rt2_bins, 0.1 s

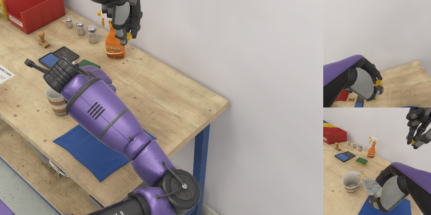R 632 71 1008, -8 26 -96, 99 12 -4, 52, tips 26 43 217, 37 121 219, 8 121 219, -22 119 213, -48 121 191. L 823 19 1234, 0 0 -100, -93 -37 0, 19, tips 26 -59 217, 41 -105 219, 11 -103 219, -17 -75 98, -38 -73 89. Camera -6 -927 2129, 51 49 -71, 68 -73 -1

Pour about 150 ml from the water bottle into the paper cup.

0 127 129 127 122 128 129 199 128 128 128 128 128 128 128 128 128 128 128 128 128 128 128 128 128 128 128 128 128 249 128 128 128 128 128 128 128 128 128 128 128 128 128 128 128
